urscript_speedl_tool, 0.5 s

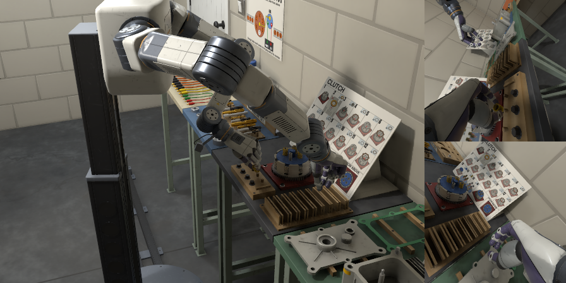R 292 725 1112, 1 100 0, 72 -1 69, 10, tips 15 34 124, 23 59 125, 6 59 126, -10 40 66, -21 39 59. L 123 822 1379, 46 88 15, -68 23 70, 5, tips 15 -32 124, 15 -61 125, 7 -44 67, -10 -41 60, -21 -40 54. Base. Camera 1746, -1 46 89, 100 2 0

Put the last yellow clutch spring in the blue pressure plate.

speedl(in_tool([0.000, 0.000, 0.000, 0.00, 0.00, 0.00]), a=5) # right
rq_move(228) # right
set_thumb([0.000, 0.000, 0.000]) # right
set_index([0.000, 0.000, 0.000]) # right
set_middle([0.000, 0.000, 0.000]) # right
set_ring([0.000, 0.000, 0.000]) # right
set_little([0.000, 0.000, 0.000]) # right
speedl(in_tool([-0.111, -0.075, -0.043, -0.23, 0.41, -0.27]), a=5) # left
rq_move(255) # left
set_thumb([0.000, 0.000, 0.000]) # left
set_index([0.000, 0.000, 0.000]) # left
set_middle([0.000, 0.000, 0.000]) # left
set_ring([0.000, 0.000, 0.000]) # left
set_little([0.000, 0.000, 0.000]) # left
set_base([0.000, 0.000, 0.000])
